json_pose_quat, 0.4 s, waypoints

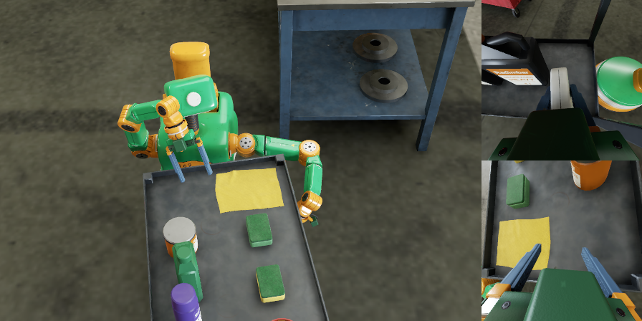R 317 37 901, 40 30 -87, 6 -95 -30, 80. L 352 259 580, 19 -61 -77, -95 -31 1, 32. Camera 1494 255 2271, -67 -4 -74, -2 100 -4
{"right": {"position": [0.317, 0.037, 0.901], "rotation": [0.157, -0.966, 0.001, -0.205], "gripper": 0.080}, "left": {"position": [0.352, 0.259, 0.580], "rotation": [0.204, 0.761, -0.552, 0.273], "gripper": 0.032}}

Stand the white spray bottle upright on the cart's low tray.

{"right": {"rotation": [0.158, -0.966, 0.001, -0.205]}, "left": {"position": [0.366, 0.235, 0.548], "rotation": [0.208, 0.750, -0.566, 0.272], "gripper": 0.000}}
